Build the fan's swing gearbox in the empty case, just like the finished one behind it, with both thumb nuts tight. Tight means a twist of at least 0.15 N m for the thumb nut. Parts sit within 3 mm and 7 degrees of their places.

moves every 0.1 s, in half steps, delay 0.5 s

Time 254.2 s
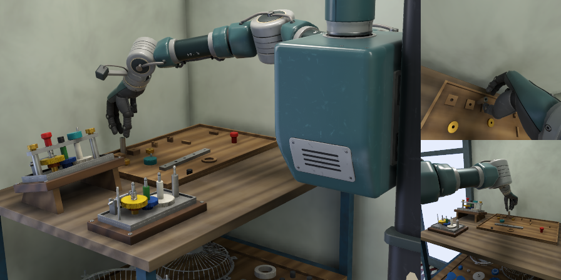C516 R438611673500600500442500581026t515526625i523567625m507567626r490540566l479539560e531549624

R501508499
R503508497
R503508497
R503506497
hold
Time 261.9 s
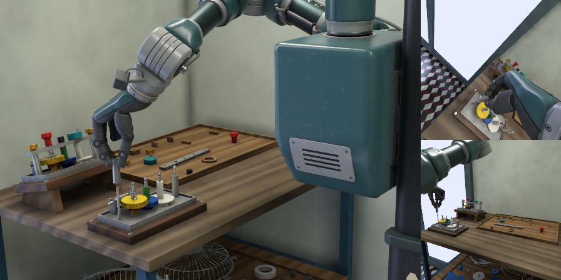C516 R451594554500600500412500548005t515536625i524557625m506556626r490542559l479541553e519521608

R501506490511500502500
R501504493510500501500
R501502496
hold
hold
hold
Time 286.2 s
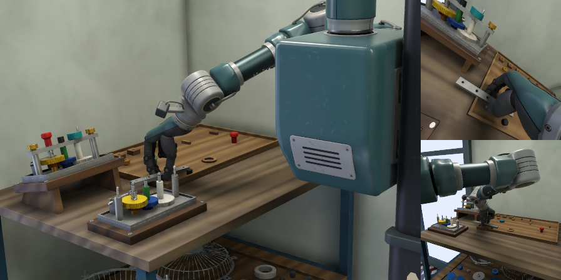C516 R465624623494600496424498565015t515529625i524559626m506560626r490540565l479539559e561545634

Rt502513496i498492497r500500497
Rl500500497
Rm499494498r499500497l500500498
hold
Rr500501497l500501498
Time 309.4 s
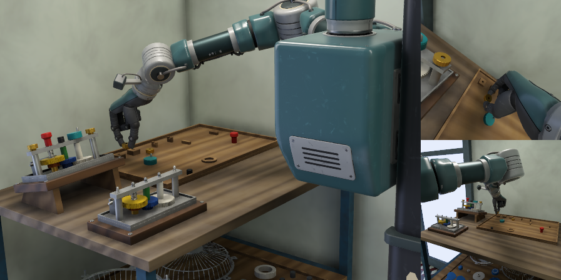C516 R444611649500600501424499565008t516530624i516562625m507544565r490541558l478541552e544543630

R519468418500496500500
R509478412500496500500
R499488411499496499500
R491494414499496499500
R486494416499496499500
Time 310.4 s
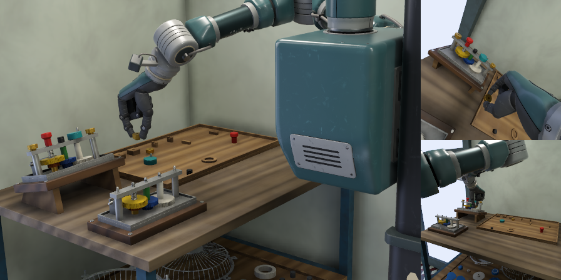C516 R454596610500600500420500559008t516530624i516562625m507544565r490541558l478541552e550530629

R492492415499496499500
R496494414500496500500e451484465
R497498409500496500500
R500502412500496500500
R504506420
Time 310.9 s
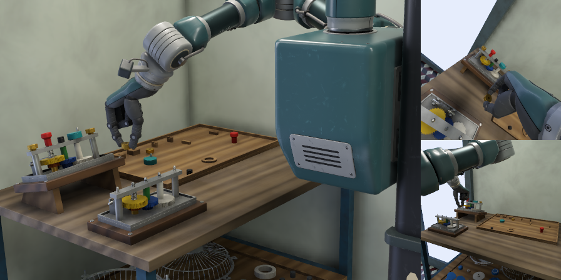C516 R451595587500600501417500556008t516530624i516562625m507544565r490541558l478541552e537526623

R504506432500498500500
R503512449
R501520466
R500522482
R501518493
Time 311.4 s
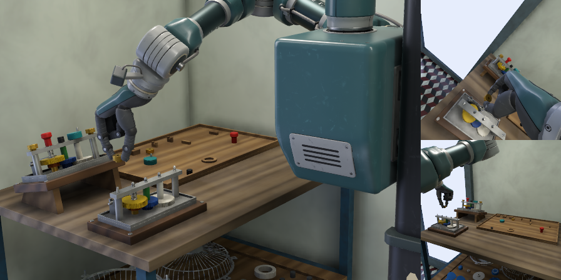C516 R450594564500600500415500553008t516530624i516562625m507544565r490541558l478541552e524523613

R501510499
hold
hold
hold
R501504499
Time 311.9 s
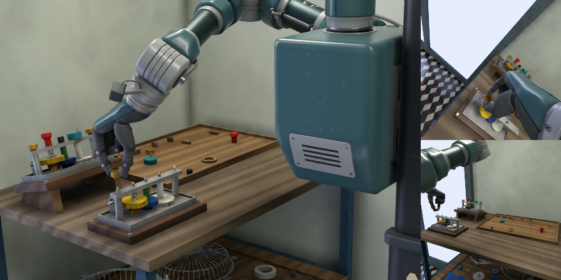C516 R451599554500600500415500553008t516530624i516562625m507544565r490541558l478541552e516524607

R501510499
R500512497
R499510499
R500508497
R500506497
R501504496
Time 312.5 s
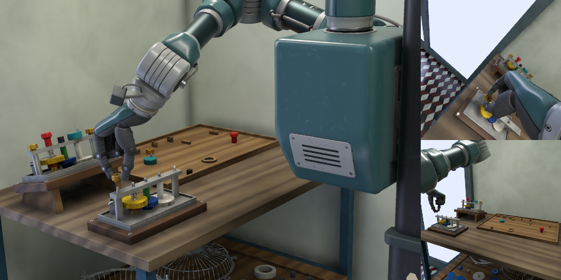C516 R451600554500600500415500553008t516530624i516562625m507544565r490541558l478541552e516525607

hold
hold
R500500497
hold
hold
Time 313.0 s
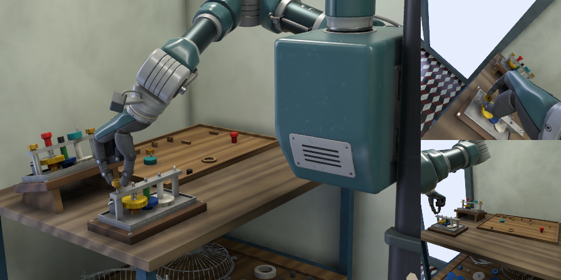C516 R451603554500600500415500553008t516530624i516562625m507544565r490541558l478541552e515527607

hold
R500502497
R503504497
hold
R501502499
hold
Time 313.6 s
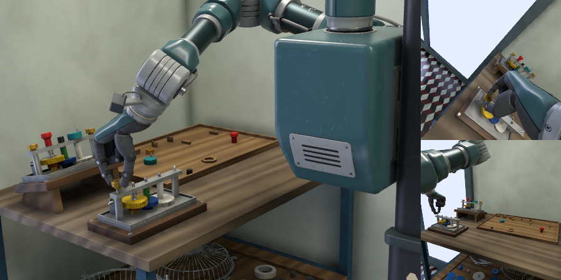C516 R451603554500600500415500553008t516530624i516562625m507544565r490541558l478541552e515527607

R501502496
hold
R500502497
hold
R501504499
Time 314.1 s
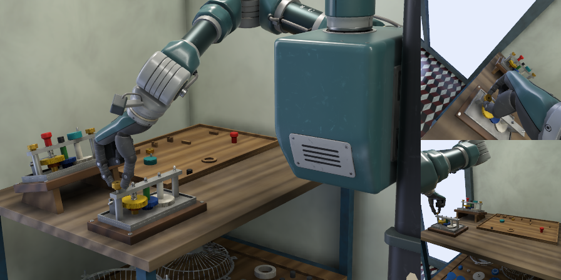C516 R451604554500600500415500553008t516531624i516562625m507544565r490541558l478541552e515527607

R501504499
R501504499
hold
R500500497
hold
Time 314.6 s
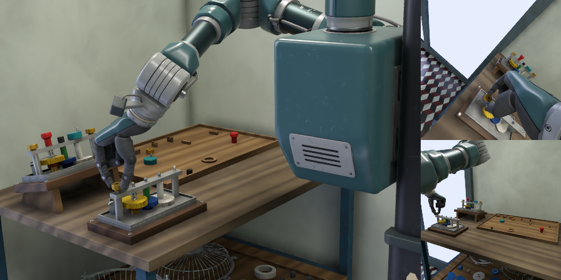C516 R451604554500600500415500553008t516531624i516562625m507544565r490541558l478541552e514528607

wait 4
Rt501508498i501492498
R503500497t500502499i500498499m500500501r500500501l500500501
Rt500495500i500505500m500500502r500500502l500500502
Rt498495500i502504500m500500503r500499503l500499502
Rt493497500i507502500m500500503r500499503l501499502
Rt488502500i511498500m500500503
Rt487506500i513494500r500500502l500500502
Rt491507500i508493500m500500502
Rt499508500i502492499
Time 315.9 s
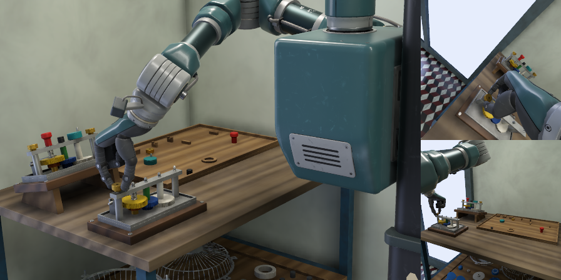C516 R451605554500600500415500553011t516529624i516564625m507544566r490541559l478541553e514528607

Rt505509499i496491498r500500501
Rt507509499i494491498m500500501r500500501l501500501
Rt507505500i495494499
Rr500500501
Rt508504499i496495497
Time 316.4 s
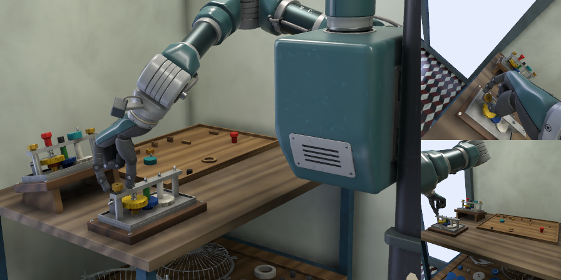C516 R451605554500600500415500553005t501532624i530560626m507544570r490541562l478540556e514528607

Rt508504498i495495497
Rt510504498i494495497m500500501
Rt510504498i494494497
R501500499t510506498i494493497
Rt509507498
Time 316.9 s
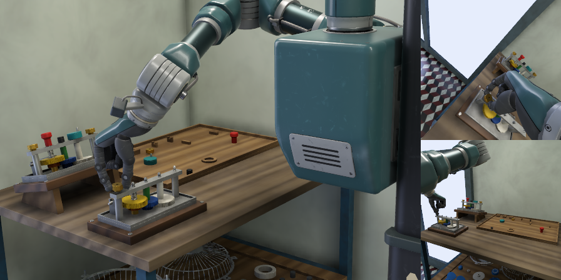C516 R451605554500600500415500553000t505536624i526558626m507544571r491541564l479540557e514528607

Rt507508498i498492498
Rt502498500i498501500
Rt501495500i498504500
Ri499504500
Rt496496500i504503500
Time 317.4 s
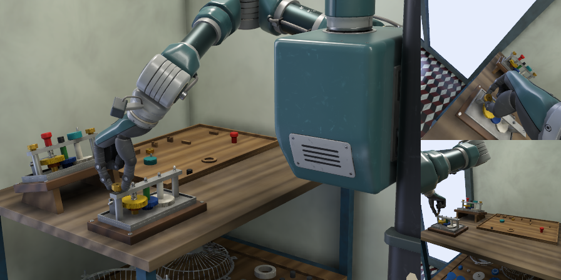C516 R451605554500600500415500553007t513532624i518562625m507544572r491541564l479540557e514528607

Rt489500500i510499500r500500501
Rt485505500i514495500
Rt487507500i512493500
Rt495508499i505493499
Rt503509499i498491498
